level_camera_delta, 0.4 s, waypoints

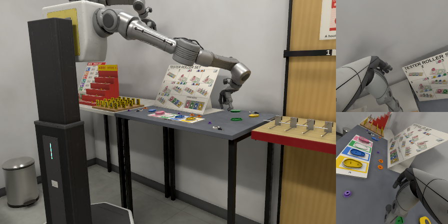R 309 281 1469, -4 100 -1, -31 -1 95, 33, tips 14 17 124, 16 85 125, 7 47 80, -11 43 71. L -112 -152 1961, 0 100 0, -51 0 -86, 104, tips 9 10 133, 25 -112 135, 7 -113 135, -11 -113 131. Base. Camera 1196, -1 19 98, 100 3 0

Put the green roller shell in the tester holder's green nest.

R578529499500526495501t499500500i500500501m500500500r500500500 L500500500500500500500 B500500500
